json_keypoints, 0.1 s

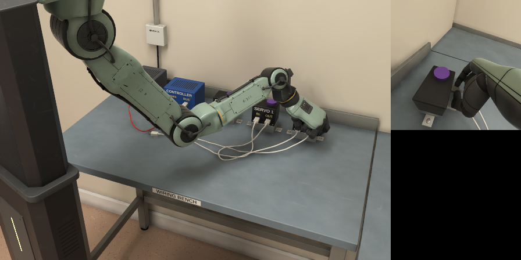R 748 -256 47, 32 10 -94, 20 -98 -4, 2, tips 17 41 128, 24 71 132, 8 54 76, -14 52 68. Base. Camera -447 -807 861, 63 56 -54, 67 -74 0
{"arm": {"points": [709.8, -267.8, 159.7, 746.1, -244.6, 47.1, 750.5, -266.5, 46.2], "thumb": [17.1, 41.1, 128.0], "index": [24.2, 70.8, 132.1], "middle": [8.1, 54.4, 75.5], "ring": [-13.7, 52.2, 67.7]}, "base": [0.0, 0.0, 0.000]}

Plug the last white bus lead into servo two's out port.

{"arm": {"points": [710.0, -265.4, 158.5, 745.7, -242.1, 45.9, 750.3, -261.6, 45.1], "thumb": [16.1, 41.1, 128.0], "index": [25.2, 70.8, 132.0], "middle": [8.1, 53.6, 76.0], "ring": [-13.6, 52.3, 67.8]}, "base": [0.2, 0.0, 0.001]}
